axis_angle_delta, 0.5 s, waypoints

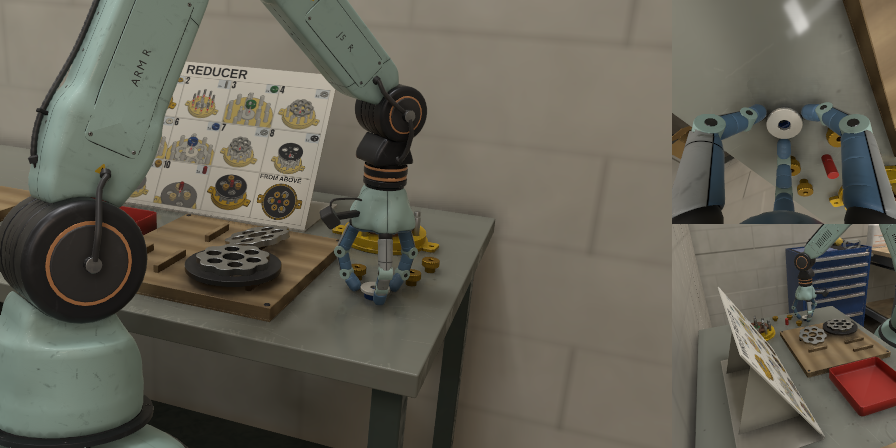R 234 -332 17, 0 0 -100, 100 8 0, 47, tips 0 -32 146, 28 16 146, -27 16 146. Base. Camera -703 -244 409, 95 -3 -31, -1 -100 6

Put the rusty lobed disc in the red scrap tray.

position: 2.0 0.0 4.0; rotation: -0.10 0.02 0.99 0.9; gripper: 4.4; thumb: 0.0 -0.1 0.0; index: -0.1 0.0 0.0; middle: 0.0 0.0 0.1
base: 0.0 0.0 0.0
